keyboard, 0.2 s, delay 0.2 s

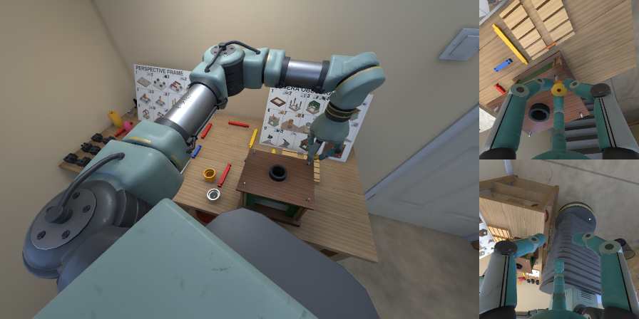R 527 277 -67, -24 96 17, -58 0 -82, 49, tips 0 -33 147, 28 16 147, -28 16 146. L 240 384 337, 0 100 -1, 96 0 -28, 20, tips 0 17 146, 15 -10 146, -16 -10 146. Base. Head 35 50. Camera 599, 0 77 64, 100 0 0

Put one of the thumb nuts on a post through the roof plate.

L> f1 x15
